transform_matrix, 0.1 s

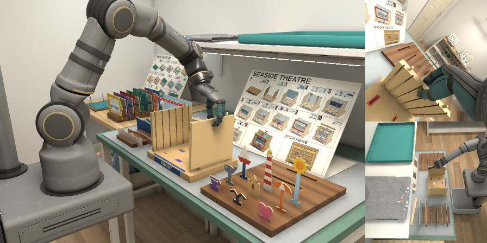R 468 -55 168, -5 1 -100, 4 -100 -2, 7, tips 13 28 105, 18 48 105, 4 48 105. Base. Camera -119 -738 445, 55 79 -29, 82 -58 -2
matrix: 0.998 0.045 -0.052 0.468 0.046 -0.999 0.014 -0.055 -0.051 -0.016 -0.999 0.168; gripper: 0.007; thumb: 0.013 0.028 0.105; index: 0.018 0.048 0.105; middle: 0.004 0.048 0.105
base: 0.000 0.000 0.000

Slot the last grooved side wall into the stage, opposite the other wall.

matrix: 0.999 0.045 -0.015 0.463 0.046 -0.999 0.019 -0.055 -0.014 -0.020 -1.000 0.163; gripper: 0.000; thumb: 0.012 0.042 0.101; index: 0.017 0.043 0.103; middle: 0.004 0.041 0.102
base: 0.000 0.000 0.001
